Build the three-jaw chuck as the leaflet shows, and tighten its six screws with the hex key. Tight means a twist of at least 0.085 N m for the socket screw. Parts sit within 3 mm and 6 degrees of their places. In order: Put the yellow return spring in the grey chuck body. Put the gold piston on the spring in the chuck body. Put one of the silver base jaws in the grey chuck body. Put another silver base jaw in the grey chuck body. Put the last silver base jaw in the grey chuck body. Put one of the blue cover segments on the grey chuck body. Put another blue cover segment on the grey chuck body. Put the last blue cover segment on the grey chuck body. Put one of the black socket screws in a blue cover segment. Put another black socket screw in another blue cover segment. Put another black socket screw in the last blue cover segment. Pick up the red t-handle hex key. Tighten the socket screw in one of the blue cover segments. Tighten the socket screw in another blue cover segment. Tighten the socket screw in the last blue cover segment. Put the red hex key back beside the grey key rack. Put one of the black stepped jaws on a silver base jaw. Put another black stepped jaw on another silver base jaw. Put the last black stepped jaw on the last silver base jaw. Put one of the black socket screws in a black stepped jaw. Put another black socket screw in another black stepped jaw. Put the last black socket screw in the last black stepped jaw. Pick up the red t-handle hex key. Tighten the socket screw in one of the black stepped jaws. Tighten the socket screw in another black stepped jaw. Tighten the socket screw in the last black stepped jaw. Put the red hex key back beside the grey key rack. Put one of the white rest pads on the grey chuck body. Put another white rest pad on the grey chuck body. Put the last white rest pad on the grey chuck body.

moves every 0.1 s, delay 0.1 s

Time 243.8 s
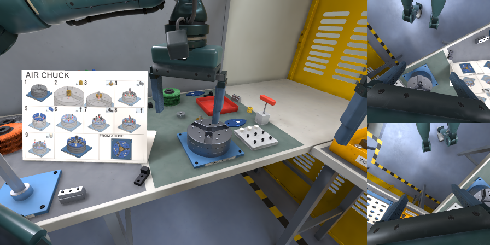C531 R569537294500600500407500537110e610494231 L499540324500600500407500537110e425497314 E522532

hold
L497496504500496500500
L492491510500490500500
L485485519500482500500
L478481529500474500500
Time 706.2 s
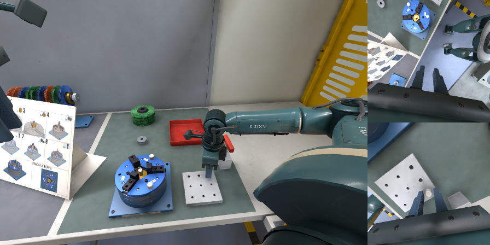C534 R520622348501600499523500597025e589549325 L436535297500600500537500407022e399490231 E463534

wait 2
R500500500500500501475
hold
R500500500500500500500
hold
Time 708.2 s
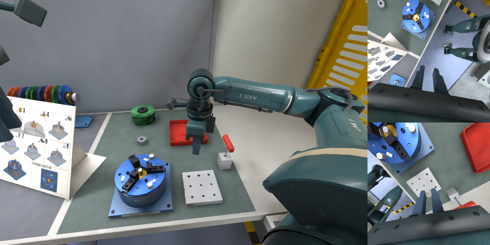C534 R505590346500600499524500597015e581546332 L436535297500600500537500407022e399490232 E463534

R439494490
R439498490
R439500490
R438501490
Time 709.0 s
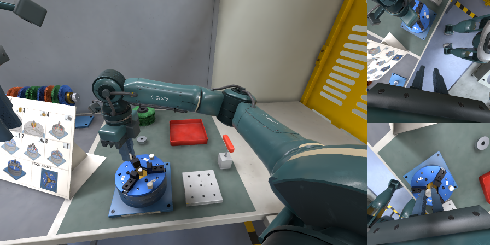C534 R454591337501600499524501597015e530550343 L436535297500600500537500407022e399490232 E463534

R479529498
R491524500
R498513501
R501505500
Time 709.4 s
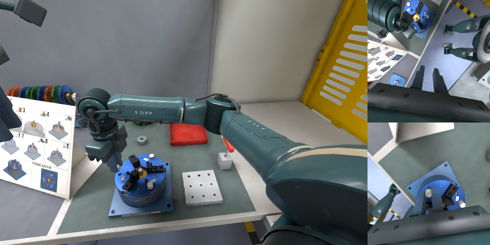C534 R446601336501600500524500597015e521554340 L436535297500600500537500407022e399490231 E463534

hold
hold
hold
R500502501
R500504501
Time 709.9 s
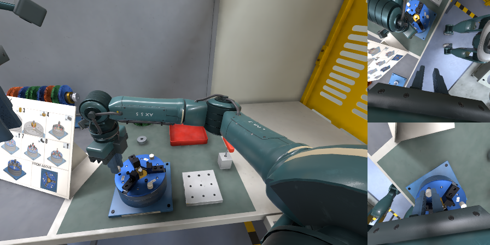C534 R446602336500600500524500597015e521555340 L436535297500600500537500407022e399490231 E463534

R500505500
R501505500
R501505500
R500505500
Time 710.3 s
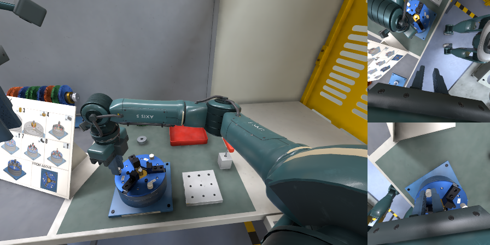C534 R447604336500600500524500597015e521555340 L436535297500600500537500407022e399490232 E463534

R500505500
R500505500
R500506500
R500506500
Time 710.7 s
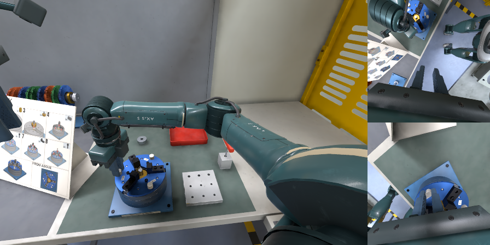C534 R447606336500600500523500597015e521557340 L436535297500600500537500407022e399490232 E463534

R500506500
R500508500
R500510500
R500512500
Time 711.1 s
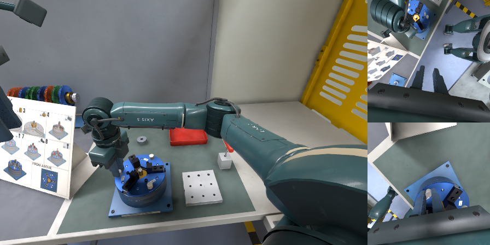C534 R446606337500600500523500597015e521557340 L436535297500600500537500407022e399490232 E463534

hold
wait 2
R501508500
R501504500
R501501500
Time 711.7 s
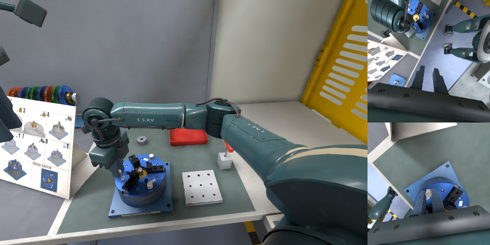C534 R446606337500600500523500597015e521557340 L436535297500600500537500407022e399490232 E463534

R501498500
hold
R500497500
hold
hold
R500500500
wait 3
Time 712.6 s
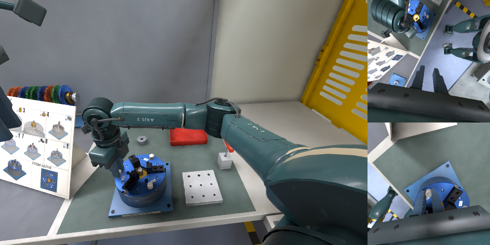C534 R446606336500600500523500597015e521557340 L436535297500600500537500407022e399490232 E463534

R500500500500500500540
R500500500500500500540
R500500500500500500540
R501500500500500500535
hold
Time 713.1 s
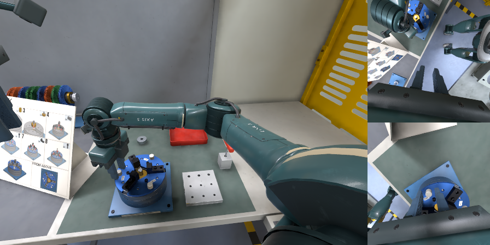C534 R446606336500600500523500597034e521557340 L436535297500600500537500407022e399490231 E463534

R500500500
hold
hold
hold
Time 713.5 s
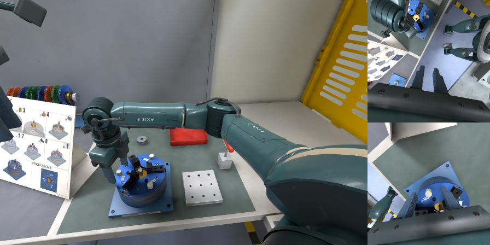C534 R447606336500600500523500597060e521557340 L436535297500600500537500407022e399490231 E463534

hold
R500497500
R500489500
R502480498
R505473494
R512473484
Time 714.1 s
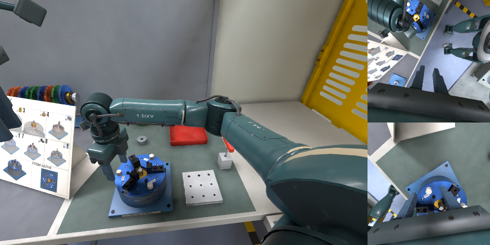C534 R447602336500600500523500597060e521555340 L436535297500600500537500407022e399490231 E463534

R523483468
R532495455e521492505
R537501449e520493504
R537502450
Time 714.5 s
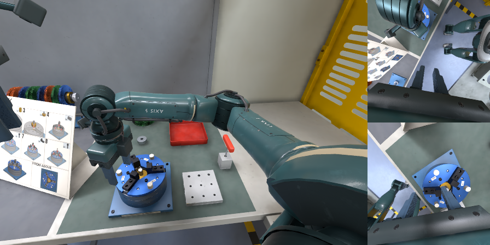C534 R457594321499600500523500597060e529550343 L436535297500600500537500407022e399490231 E463534

R536505450
R535509451
R531517457
R524521466
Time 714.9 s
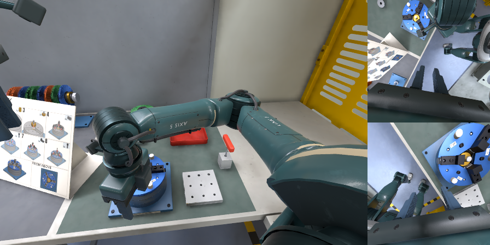C534 R472596301499600500523500597060e534554343 L436534297500600500537500407022e399490232 E463534

R515521478
R508516488
R503509495
hold
